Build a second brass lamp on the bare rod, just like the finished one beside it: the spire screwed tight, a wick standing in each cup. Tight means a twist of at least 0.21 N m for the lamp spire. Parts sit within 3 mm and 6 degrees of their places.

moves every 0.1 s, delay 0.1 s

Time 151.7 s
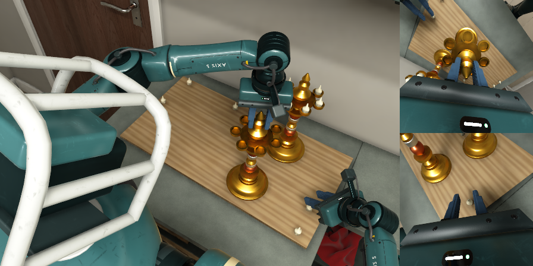C551 R577714367467571562589501546030e573672261 L536663388500600500405501531027e462625393

L500500500500555500500
L500500500500555500500
L500500500500555500500
L500500500500543500514
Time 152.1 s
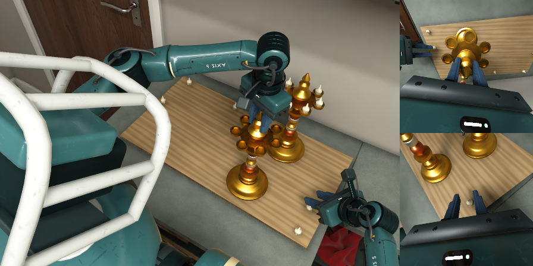C551 R577714367467571562589501546030e573672261 L536663388501600500458500591027e462625393

L500500500500521500510
hold
hold
L500500500500488500500
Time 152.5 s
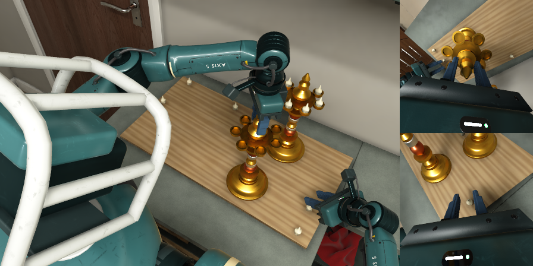C551 R577714367467571562589501546030e573672261 L536663388501600500485500599037e462625393

L500500500500466500500
L500500500500450500500
L500500500500445500500
L500500500500445500500e501503500
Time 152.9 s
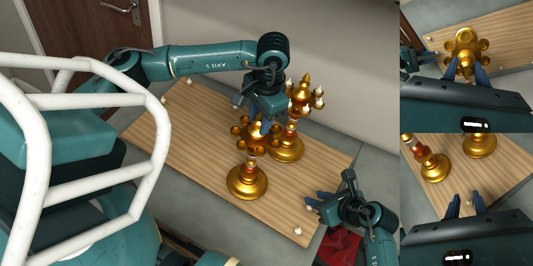C551 R577714367467571562589501546030e573672261 L536663388500600500437500578037e462625393

L500500500500445500500
L500501500500445500500
L501500500500445500500
L501500500500445499500
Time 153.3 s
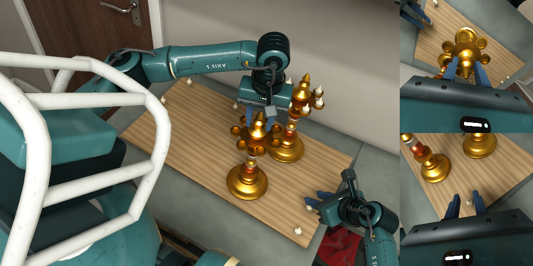C551 R577714367467571562589501546030e573672261 L536663388500600500400500508037e463626393

L500500499500445499500
L499500500500445500500
L500500500500445500500
L500500500500445500500
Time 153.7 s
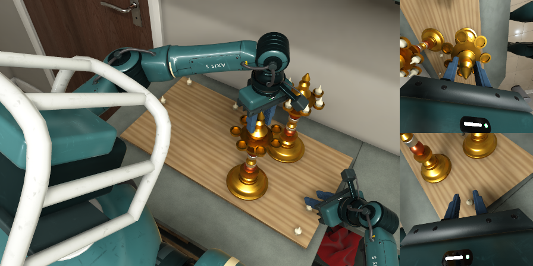C551 R577714367467571562589501546030e573672261 L536663388501600500426500433037e462625393

L500500500500445500500
L500500500500445500500
L500500500500445500500
L500500500500445500500
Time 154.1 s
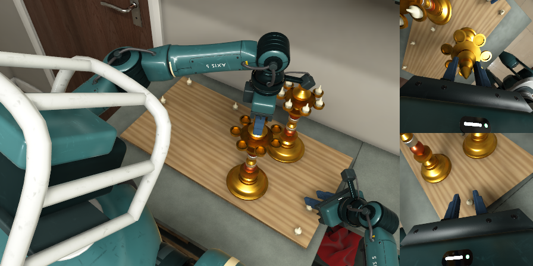C551 R577714367467571562589501546030e573672261 L536663388500600500498500400037e462625393

L500499500500445500500
L500499500500445500500
L500500500500445500500
L500501500500444500500
